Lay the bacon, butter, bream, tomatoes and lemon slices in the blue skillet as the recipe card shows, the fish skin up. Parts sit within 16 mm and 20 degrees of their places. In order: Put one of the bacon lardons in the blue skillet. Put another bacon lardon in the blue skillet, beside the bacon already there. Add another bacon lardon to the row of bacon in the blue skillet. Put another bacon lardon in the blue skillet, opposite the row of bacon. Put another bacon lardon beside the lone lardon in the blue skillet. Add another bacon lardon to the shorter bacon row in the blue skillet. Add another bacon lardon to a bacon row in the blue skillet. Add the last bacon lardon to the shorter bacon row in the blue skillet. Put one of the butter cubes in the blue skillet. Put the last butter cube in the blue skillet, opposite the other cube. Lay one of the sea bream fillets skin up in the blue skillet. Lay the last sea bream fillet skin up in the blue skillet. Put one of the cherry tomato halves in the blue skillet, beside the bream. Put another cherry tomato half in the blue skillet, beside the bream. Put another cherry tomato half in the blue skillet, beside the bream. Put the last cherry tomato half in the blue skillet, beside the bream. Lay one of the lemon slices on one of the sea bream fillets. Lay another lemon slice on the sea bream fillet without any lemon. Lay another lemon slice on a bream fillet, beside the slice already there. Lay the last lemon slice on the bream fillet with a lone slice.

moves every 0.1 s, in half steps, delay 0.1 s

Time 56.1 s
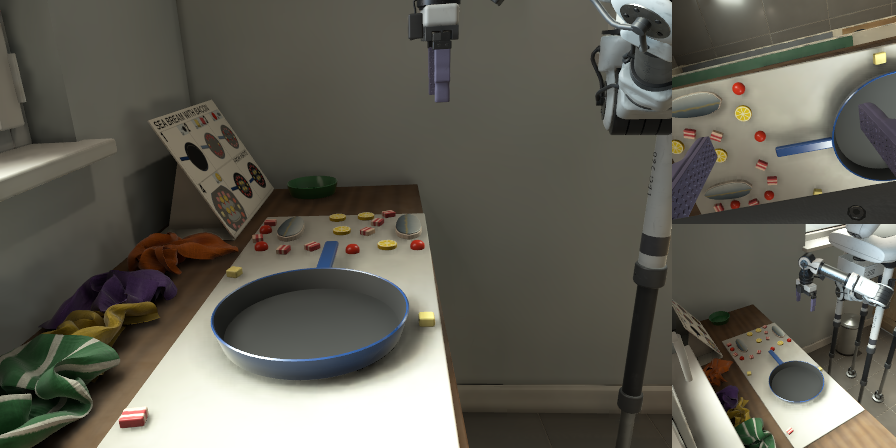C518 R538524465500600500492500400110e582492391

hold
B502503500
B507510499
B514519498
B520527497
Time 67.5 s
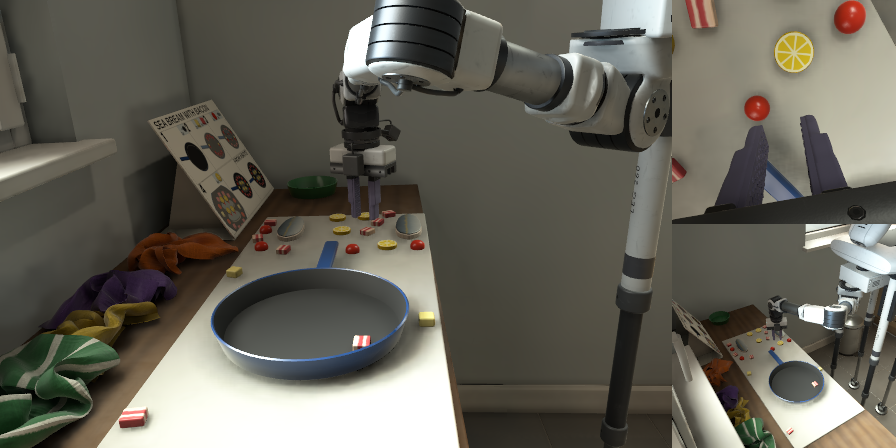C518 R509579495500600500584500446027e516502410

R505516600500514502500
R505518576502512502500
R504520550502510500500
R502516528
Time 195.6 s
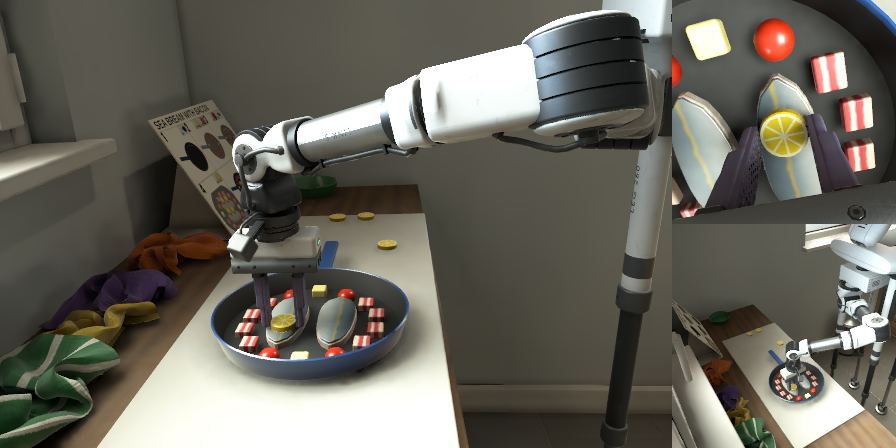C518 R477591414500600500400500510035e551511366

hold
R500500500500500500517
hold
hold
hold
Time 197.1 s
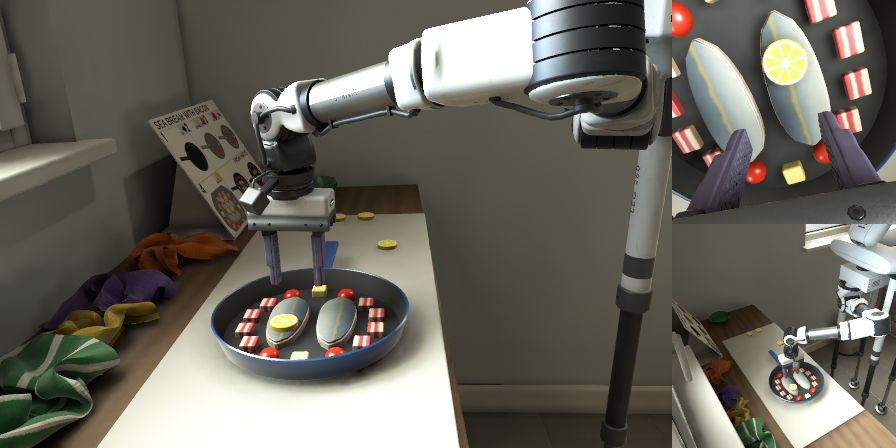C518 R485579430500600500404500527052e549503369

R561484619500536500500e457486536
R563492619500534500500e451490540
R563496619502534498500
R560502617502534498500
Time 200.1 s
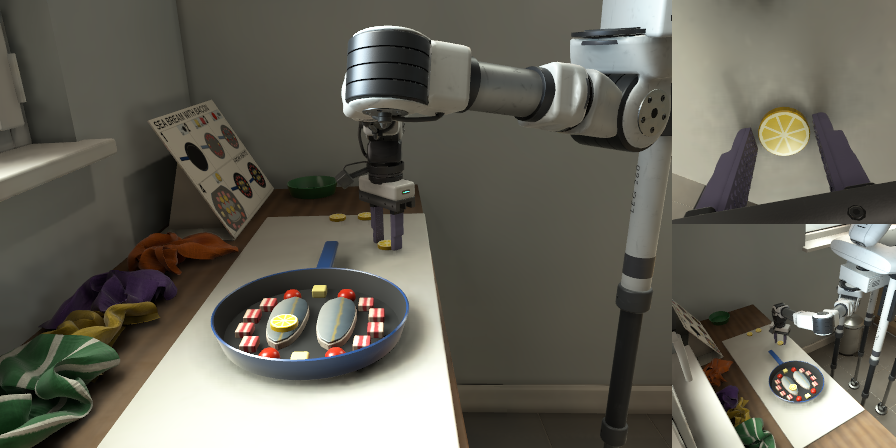C518 R519595496500600500443500582037e514510409

hold
hold
R500490498
R497472494
R492454475500492500500
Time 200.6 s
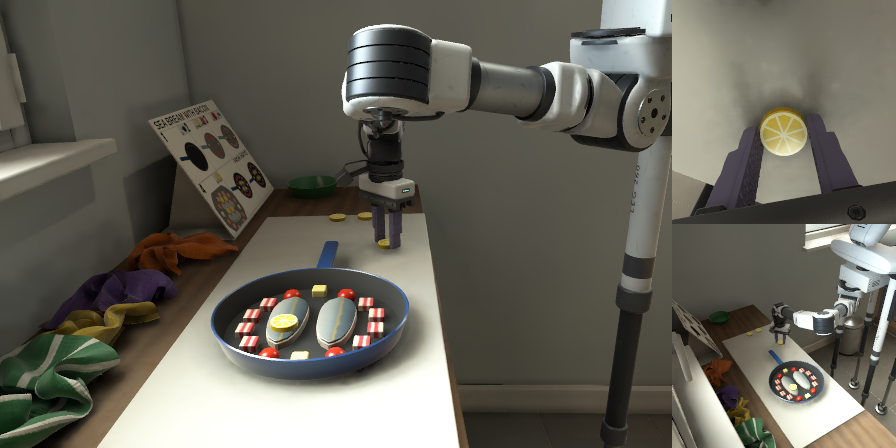C518 R519593495500600500443500582035e515509408

R485448447500482498500
R477452418500474498500
R471460396500468500500
R466468385500464500500
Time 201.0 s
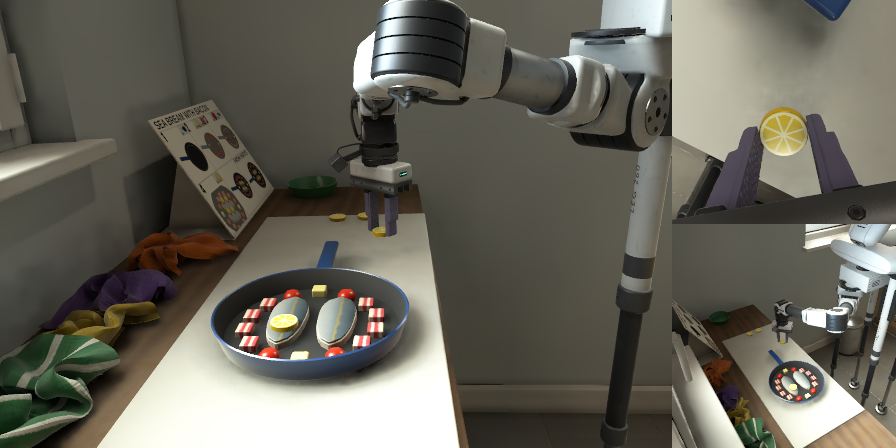C518 R514583480500600500430500571035e526502392

R465476381498464500500e584490406
R463486379498466500500e585496416
R461492377500466500500e588498424
R461496375500464500500e585498436
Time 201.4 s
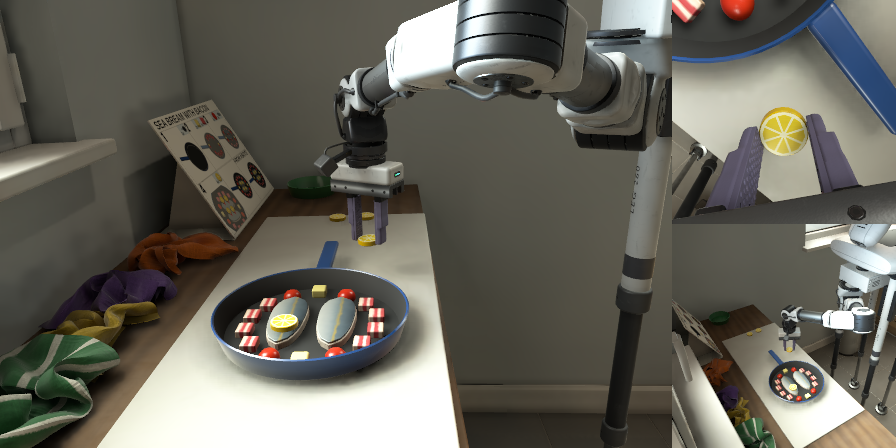C518 R507579455500600501414500551035e544501374

R461498377498464500500e578502447
R461502379498464500500
R461506379500466500500
R466512389500468500500
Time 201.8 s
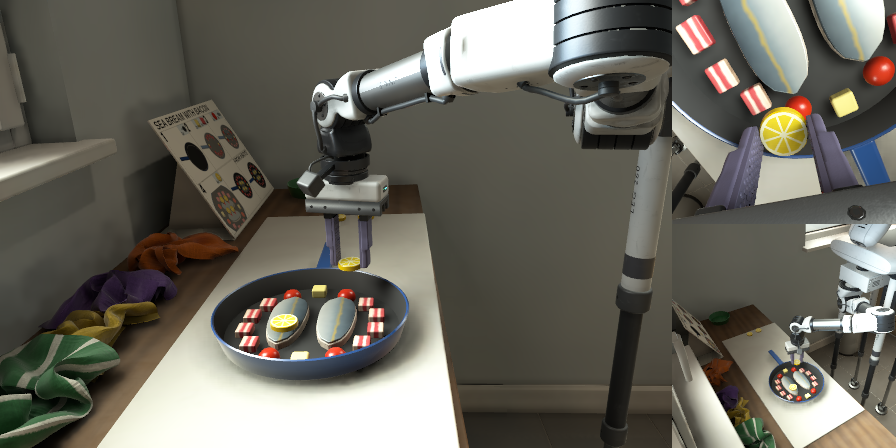C518 R499579429500600500404500528035e559502364

R472516406498472500500
R478520430498478500500
R484522451500484500500
R492518473500490500500
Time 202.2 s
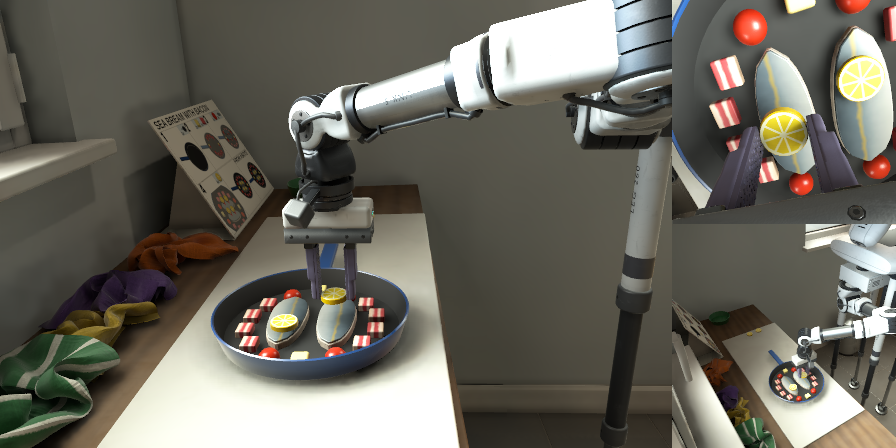C518 R494583414500600501401500512035e565504361

R497510490
hold
hold
hold
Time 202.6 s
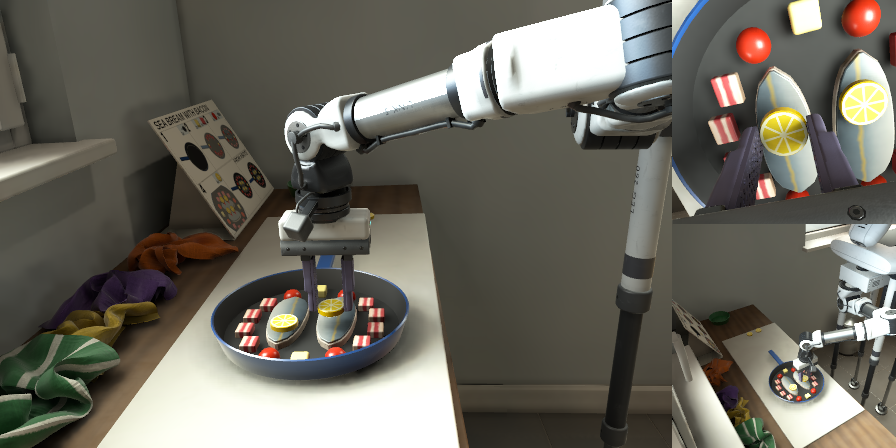C518 R494585412500600500400500510035e565505361

R500514500
R500528500
R500532500
R500524502
R500514502
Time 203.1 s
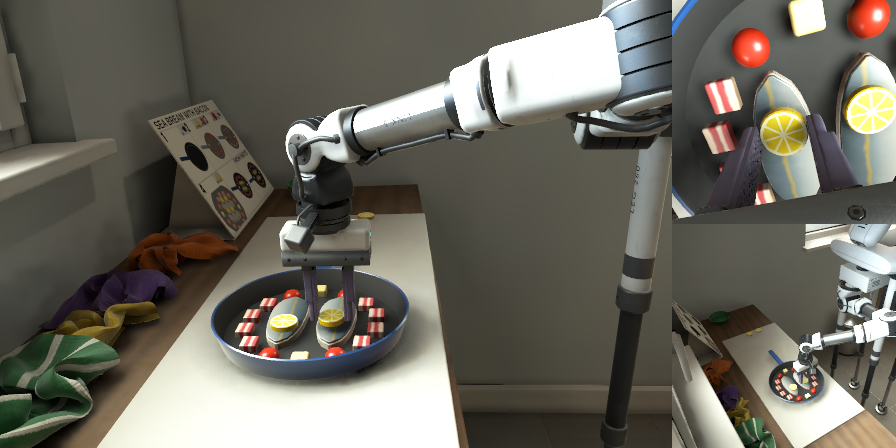C518 R494590412500600500400500510035e564507361

hold
R500502500
hold
R500502500500500500518
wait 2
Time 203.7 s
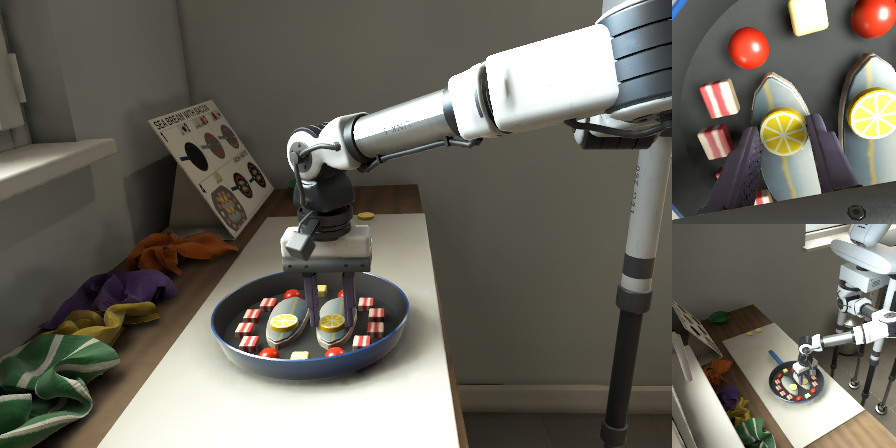C518 R494591412500600500400500510035e564507361

hold
hold
hold
R500496500
R501480506
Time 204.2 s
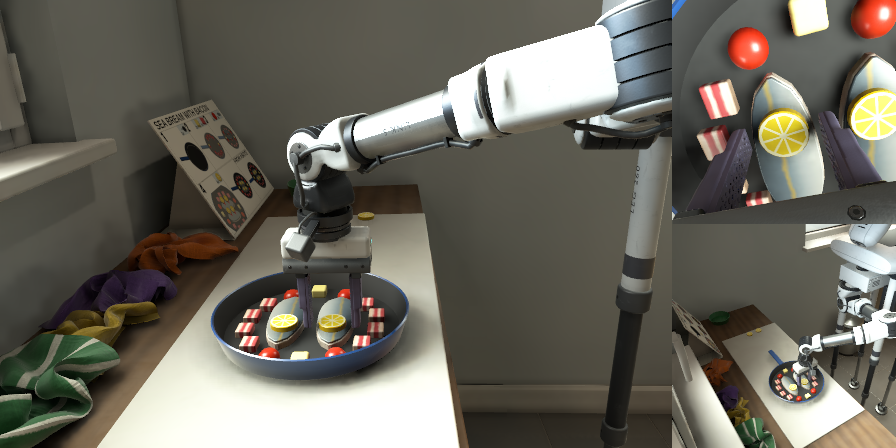C518 R494591412500600500400500510053e564507361

R499462516
R500454544500506500500
R501456576500512500500
R499464604500518500500e443482533
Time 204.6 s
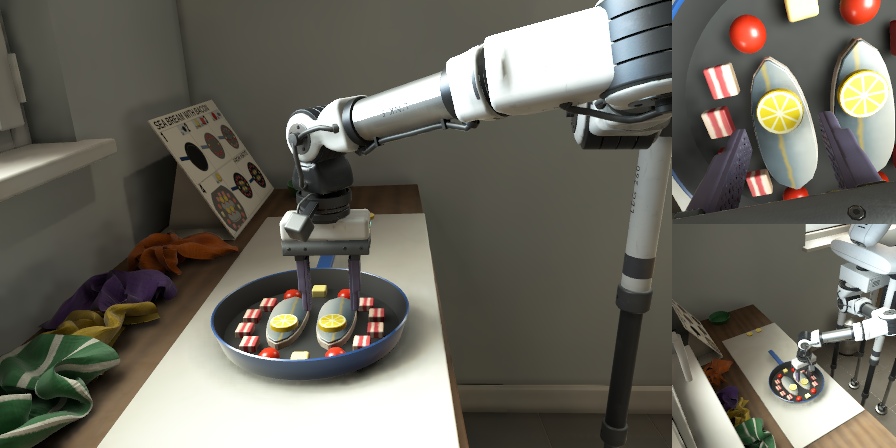C518 R494583419500600500401500512053e560503363

R500472618500520500500e427490542
R501480628500520500500e418494551
R502484632500518500500
R504488632500520500500
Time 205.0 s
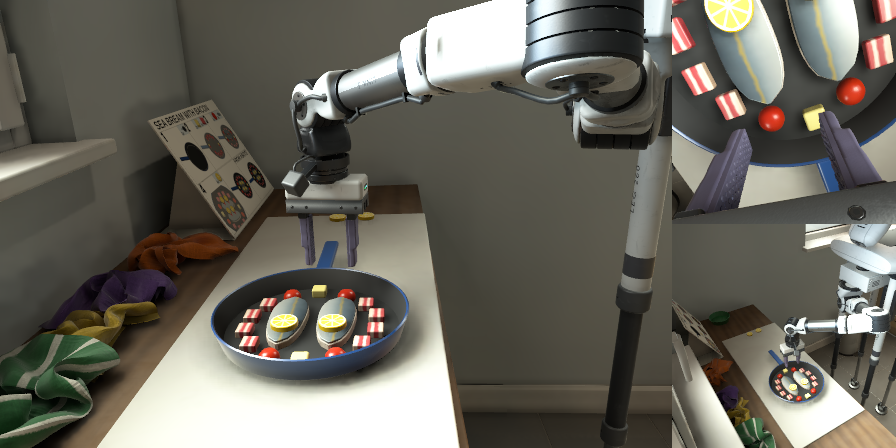C518 R494578443500600500403500526053e544501374

R503490630500520500500
R501492628502520500500
R499496631502520500500
R499500631500520500500
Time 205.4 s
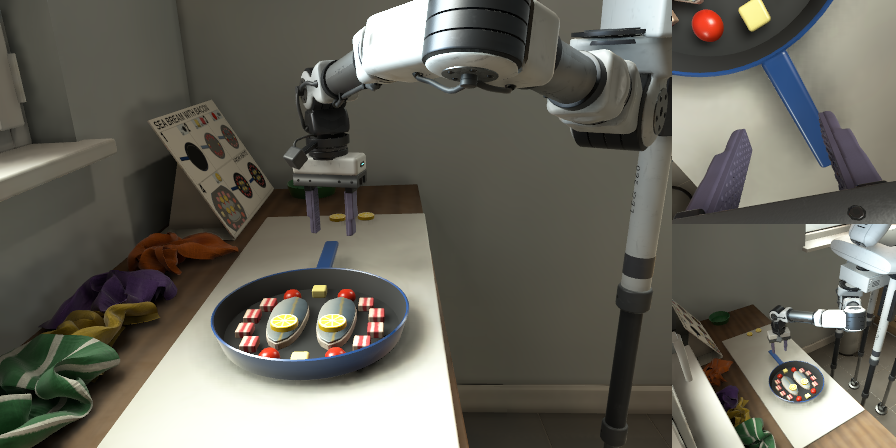C518 R494576470500600500408500539053e527500392

R499500631500518500500
R499500631502518500500e441518608
R501502630502520500500e449520609
R501506628500520500500e456522614
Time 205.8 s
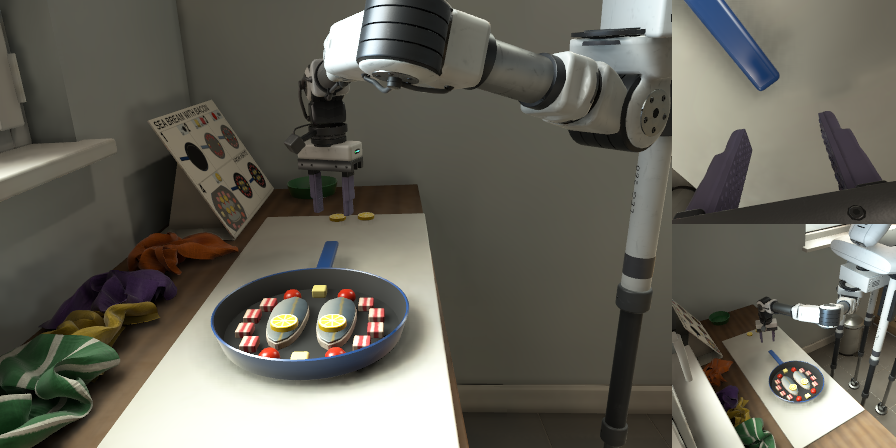C518 R494576498500600500414501552053e514503414

R501510628500520502500
R501512628502520502500
R501514626502518502500
R502516612500516500500
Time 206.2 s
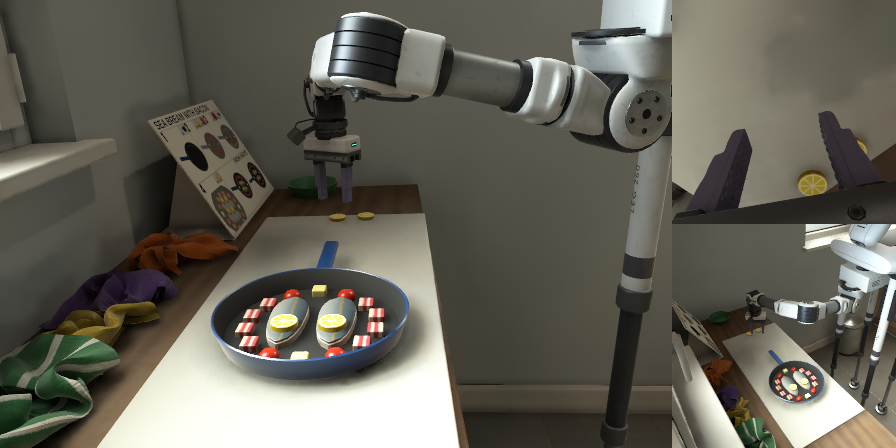C518 R495578524500600500423501563053e509507439

R500518594500514500500
R500520566502512502500
R498520540502508502500
R498514518
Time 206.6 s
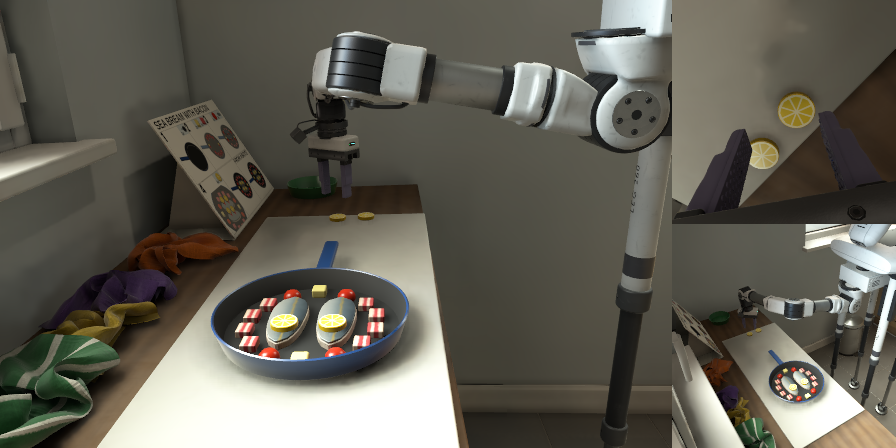C518 R495582542500600499429501571053e509511454

hold
hold
hold
hold
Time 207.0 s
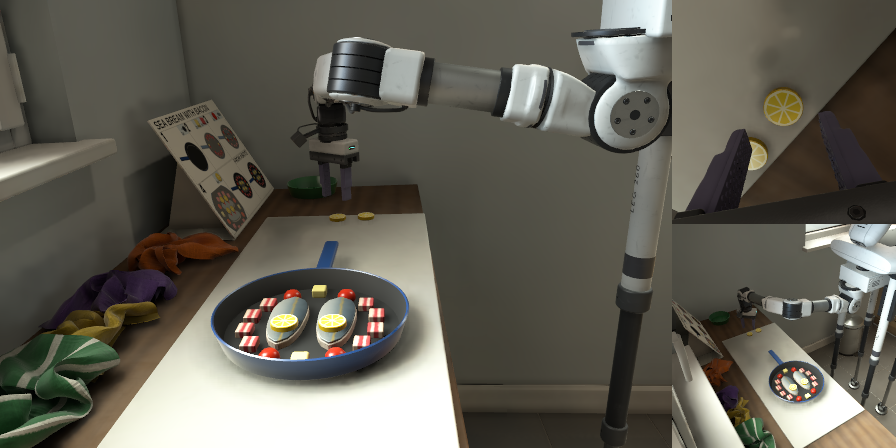C518 R495583543500600500430500571053e509512455

hold
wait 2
R500514498
R500530498
R500546498
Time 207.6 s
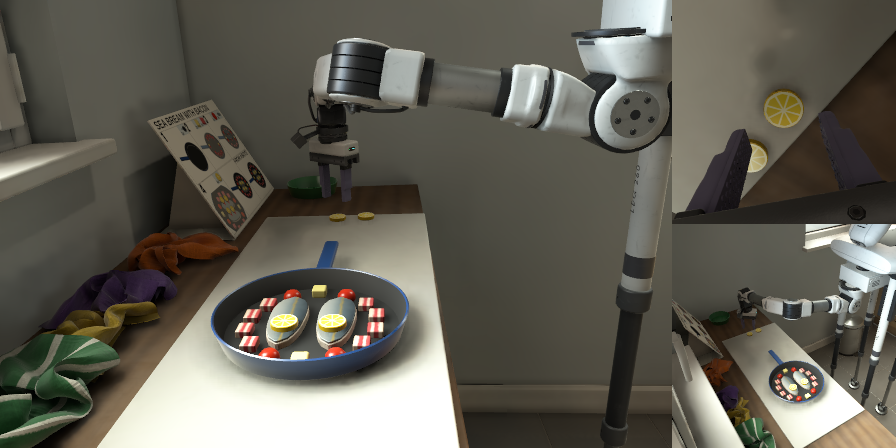C518 R495586543500600500429500571053e508513455

R502550500
R502544500
R500530502
R500516502
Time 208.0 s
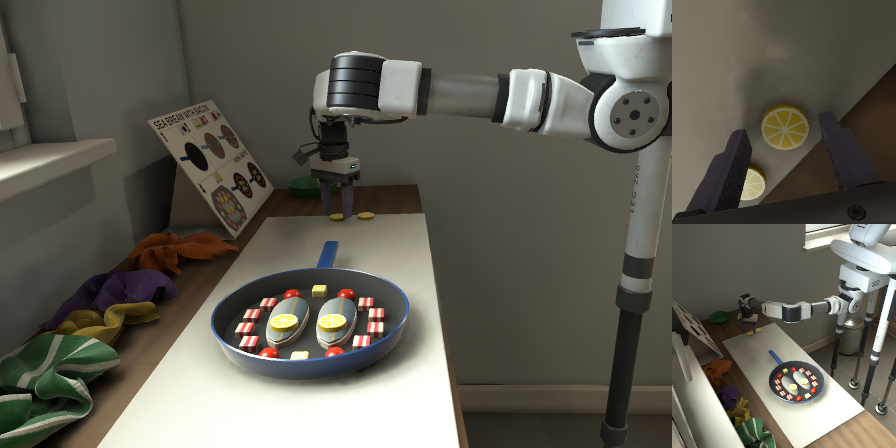C518 R495595543500600500430500571053e508517456

R500506500
hold
hold
R500500500500500500480
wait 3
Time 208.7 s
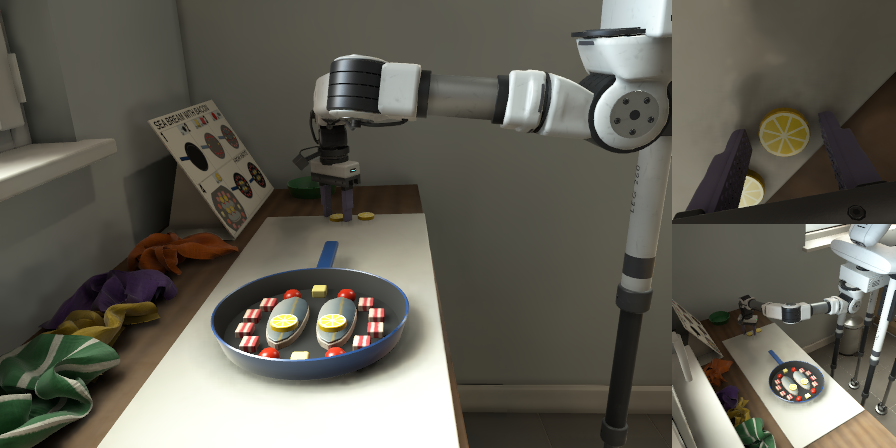C518 R495595543500600500430500571053e508518456

hold
hold
R500496500
R499478494
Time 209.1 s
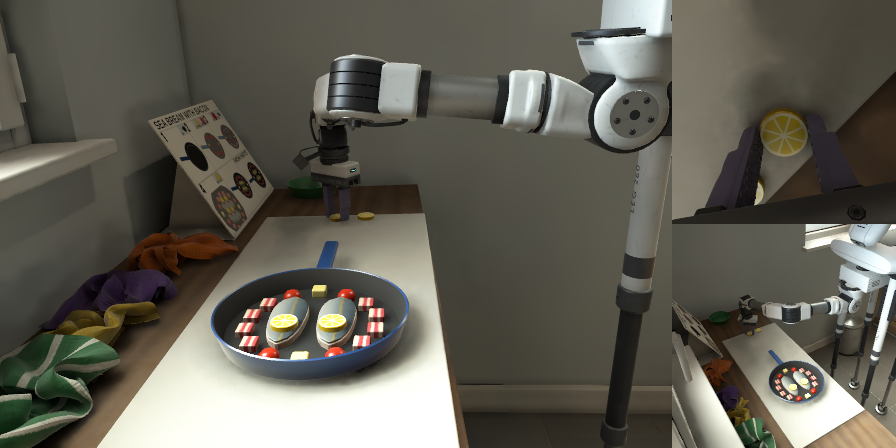C518 R495595543500600500430500571035e508518456

R499460484500498500500
R494452456500492500500
R489454425500486500500
R485460395500482500500
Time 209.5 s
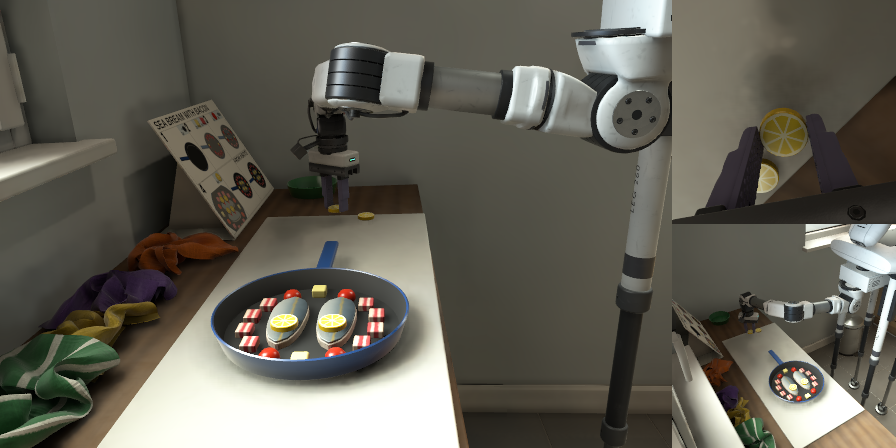C518 R494586535500600500426500567035e508512447

R483468379500480500500
R483476373500478500500
R481482371500478498500e526482379
R481486369500478498500e532488385
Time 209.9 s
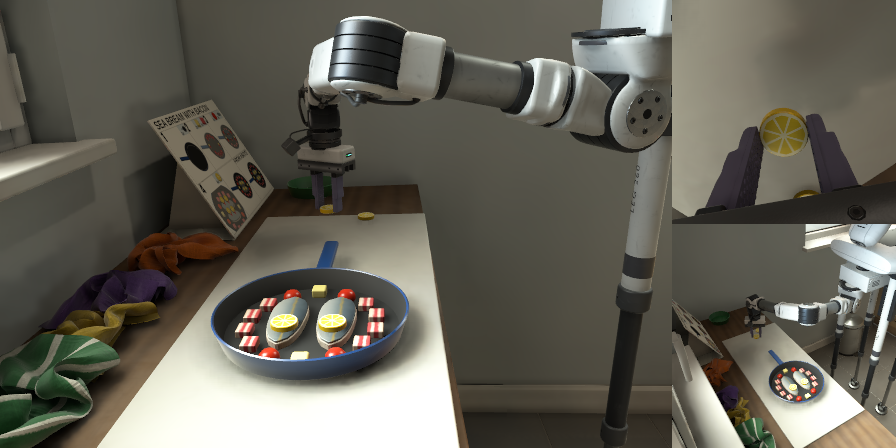C518 R490581509499600500417499555035e511506422

R482490367498478498500e540488386
R483492369498478500500
R483494371500478500500
R481496371500478498500
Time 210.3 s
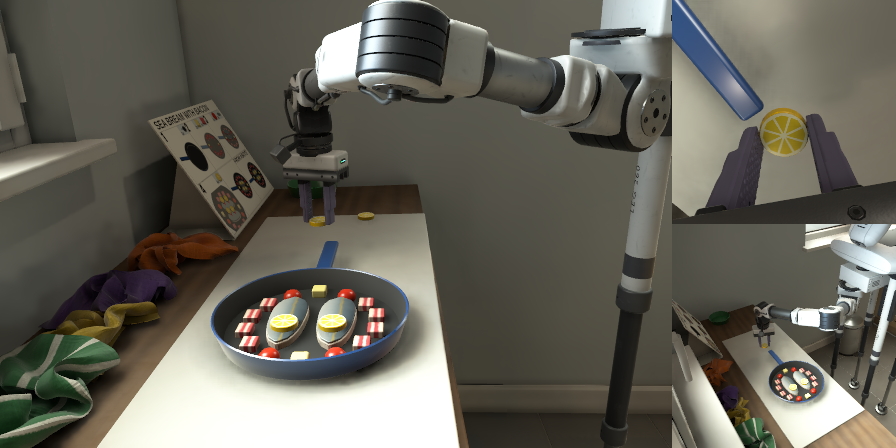C518 R486579482499600500409499541035e521503400

R481498369498478498500
R481500369498478500500
R483502371500480500500
R481506371500480500500
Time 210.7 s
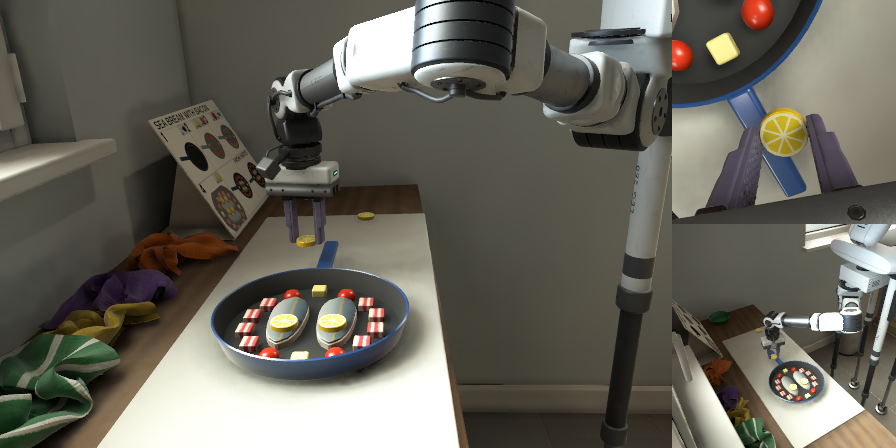C518 R483579455500600500404500527035e534502383

R481510373500478500500
R482514387498480500500e550514451
R485516403498484500500
R490520431500488500500
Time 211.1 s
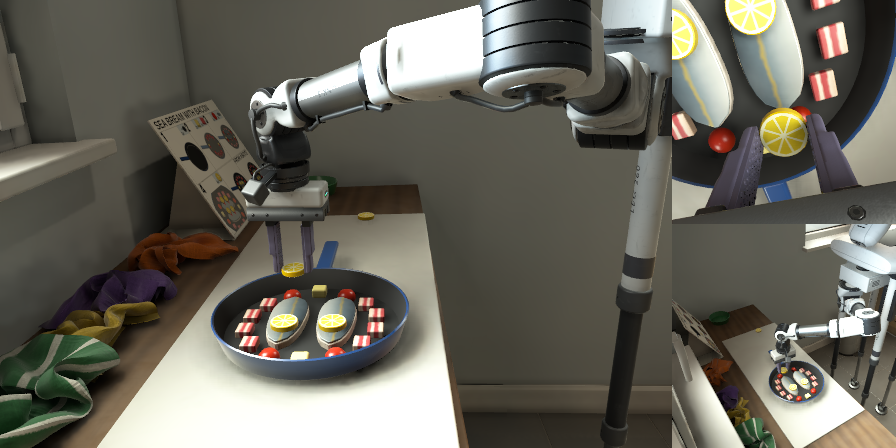C518 R479581431500600500401500513035e545504372

R496520456500492500500
R498512480
hold
hold
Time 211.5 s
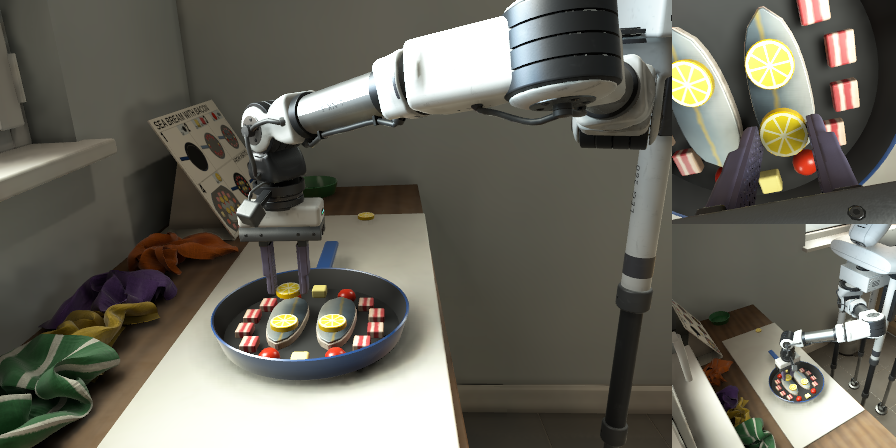C518 R478584425500600500400500510035e547505370

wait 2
R500516500
R500530498
R500534498
R500526498
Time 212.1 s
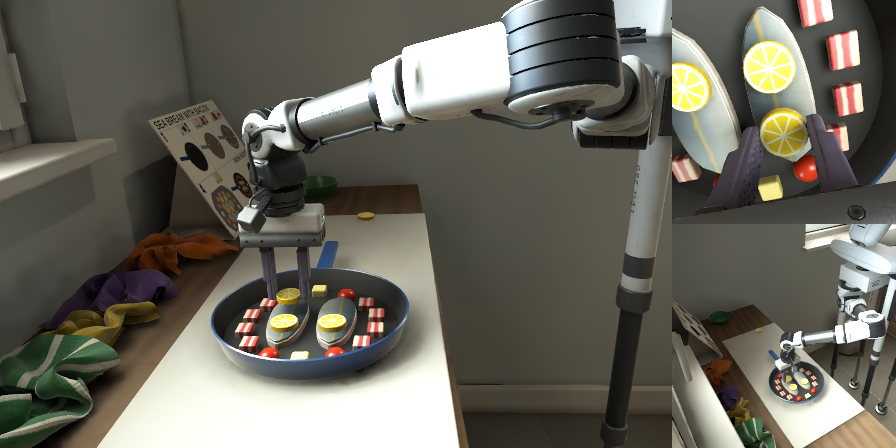C518 R478588425500600500400500510035e546508370

R500516498
R500506500
hold
hold
R500500500500500500518
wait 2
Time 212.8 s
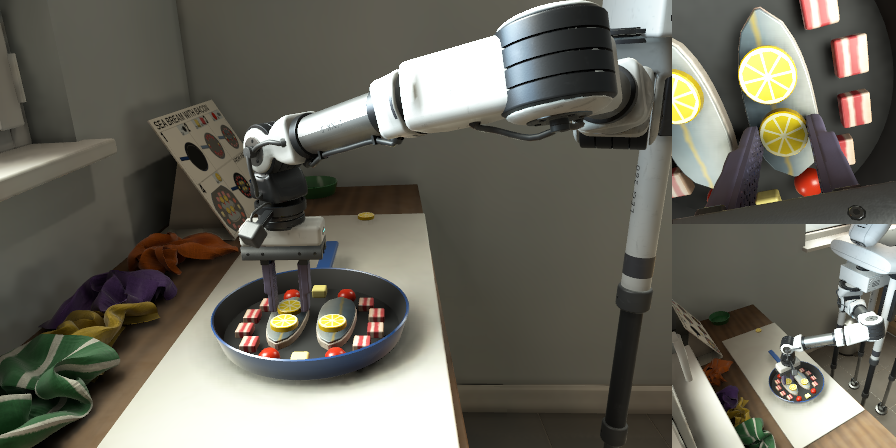C518 R478591425500600500400500510035e546509370

hold
hold
hold
R502488504
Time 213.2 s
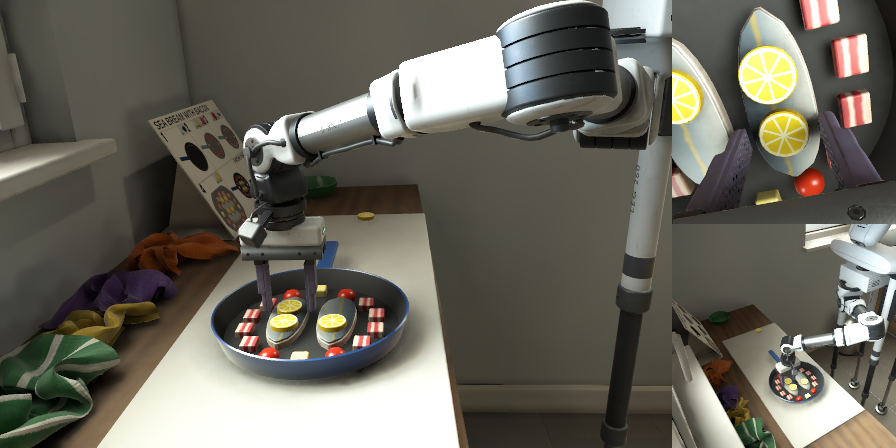C518 R478591425500600500400500510053e546509370

R505470510
R511456529500506500500
R517454561500514500500
R526458594500522498500
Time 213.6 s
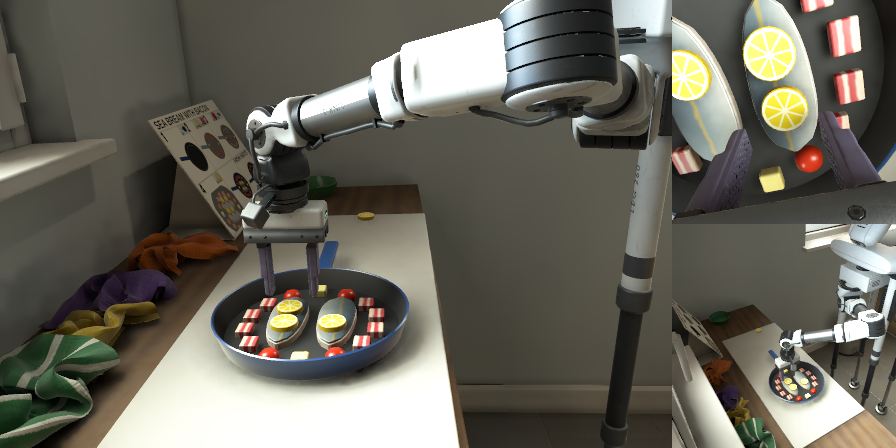C518 R480583431500600500401500514053e545504371

R532468614500524498500
R535478625500526500500
R535484627500528500500
R535486629500528500500
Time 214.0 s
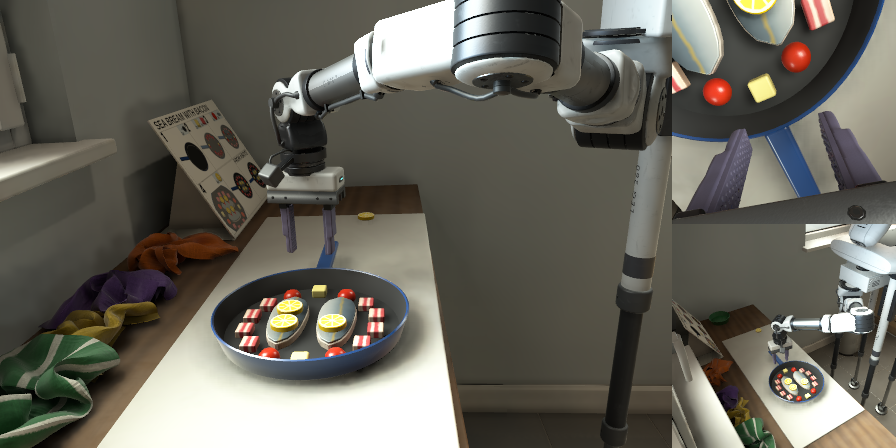C518 R487578456500600500405500532053e535500382

R535488629500526500500e438500574
R535492629500526500500
R535496629502528500500
R534498632502528500500
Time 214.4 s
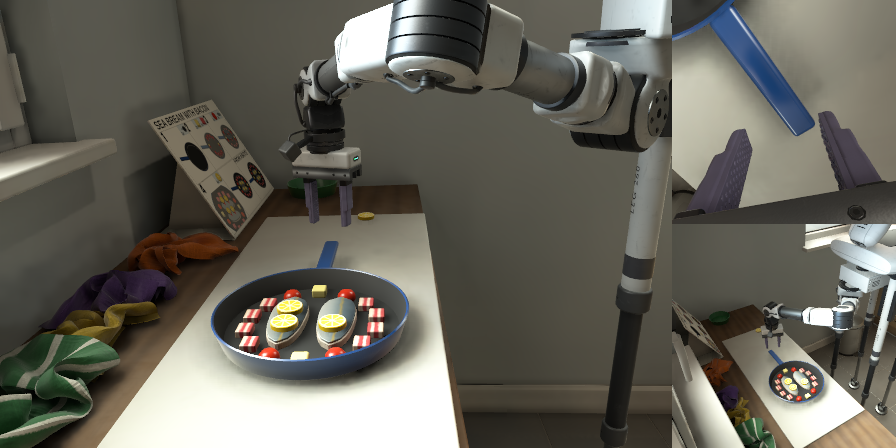C518 R495576483500600499414500550053e522500399

R536502631502526500500
R535504629500526500500
R535506629500528500500
R535510629500528500500
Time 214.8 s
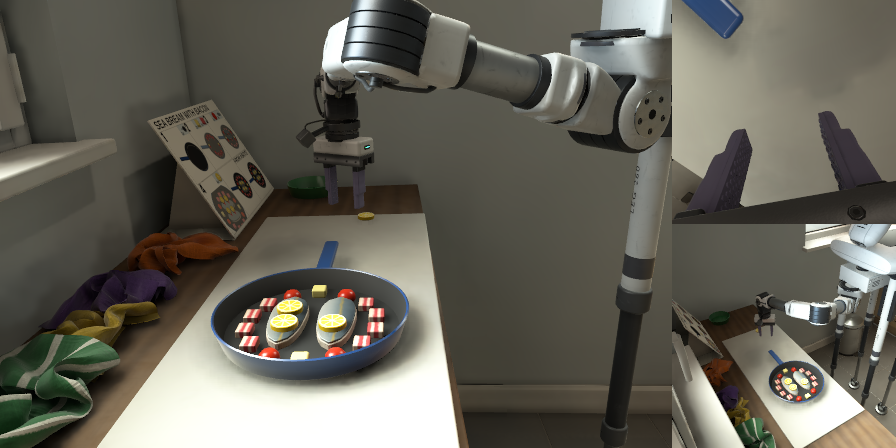C518 R502577510500600499425501566053e513501422

R535514627502526500500e474526619
R533516620502524500500e484528610
R529518604502522500500e493524599
R523520582500518502500e497524579
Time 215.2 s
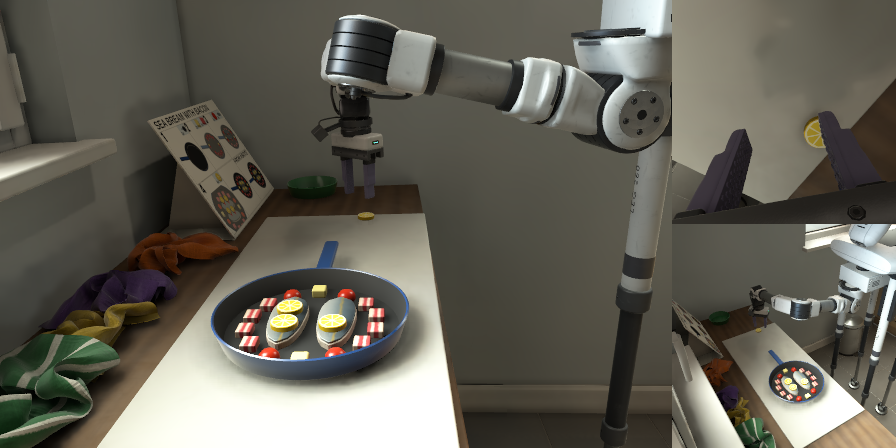C518 R509580535501600499438501578053e509506446

R515522555500514502500e499522554
R507518532502508500500e501512530
R501510512e501504510
hold
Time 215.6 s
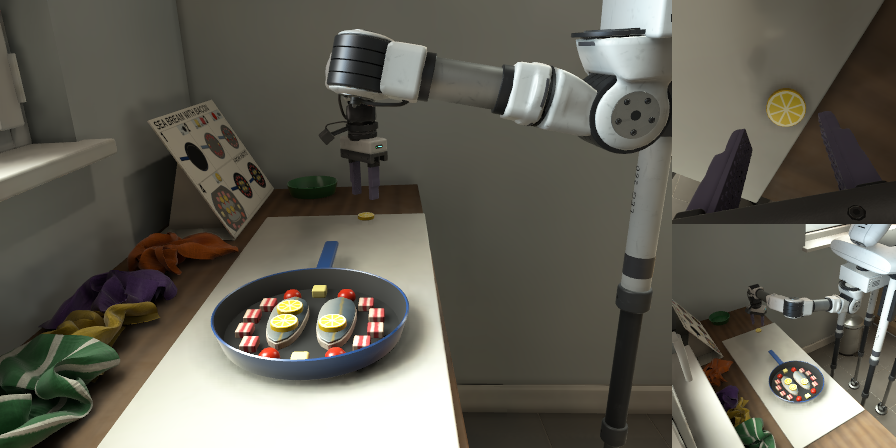C518 R511583543500600500443500582053e509509454

hold
hold
R500514500
R500530500
R500546500
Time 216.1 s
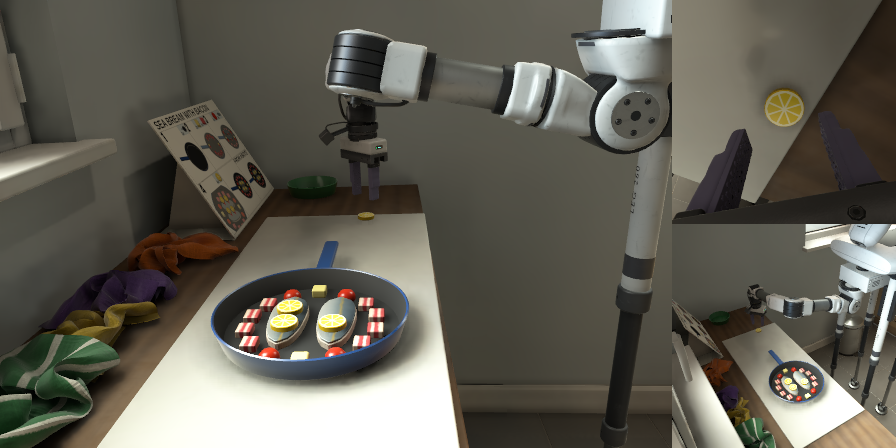C518 R511585543500600500443500582053e509511454

R498548500
R498542498
R500528500
R500516500
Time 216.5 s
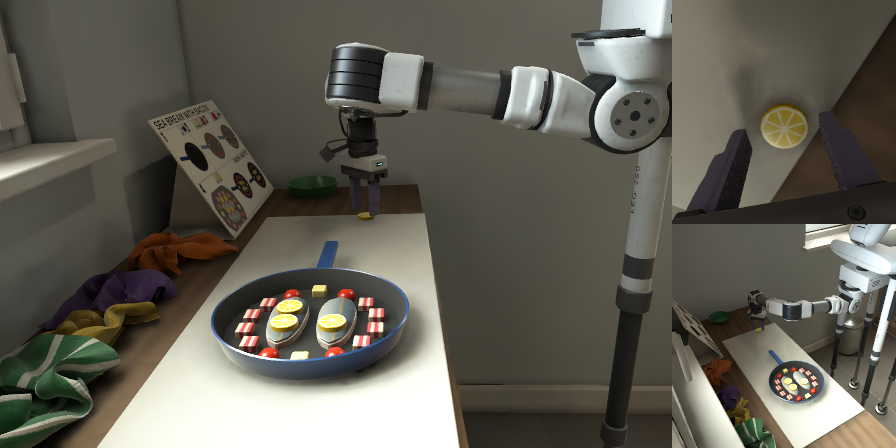C518 R511594543500600500443500582053e508515455

R500506500
hold
hold
R500500500500500500481
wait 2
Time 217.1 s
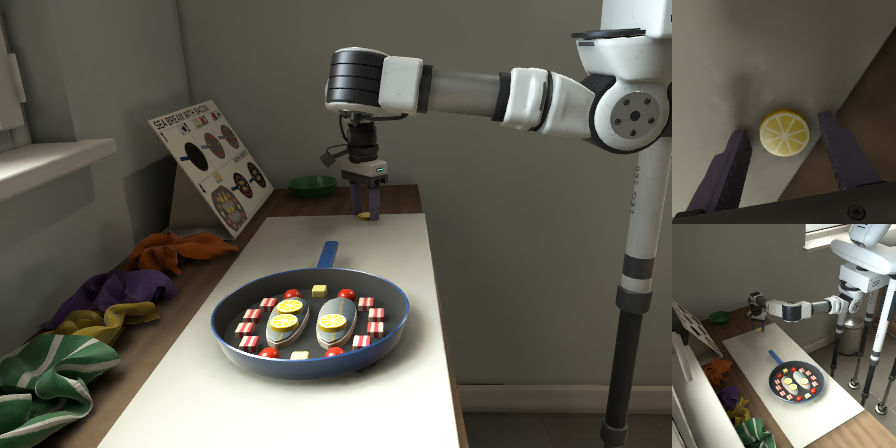C518 R511595543500600500443500582053e508515455

hold
hold
hold
R500488496
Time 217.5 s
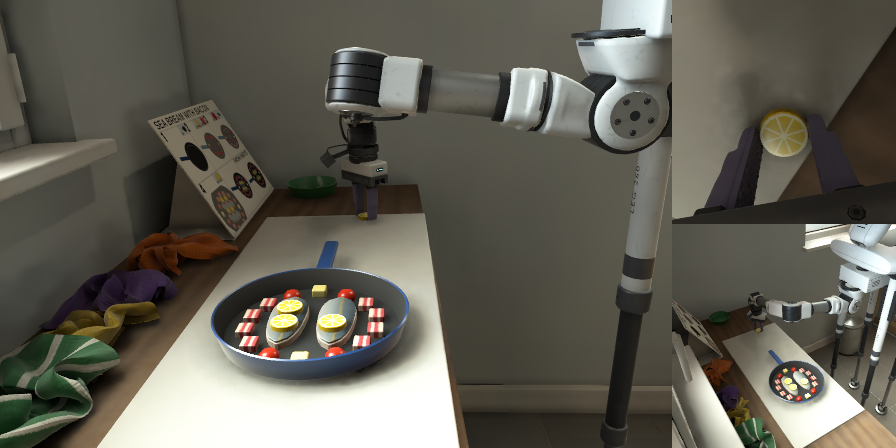C518 R511595543500600500443500582035e508515455

R499468490
R495454470500494500500
R491452441500486500500
R486456409500478500500
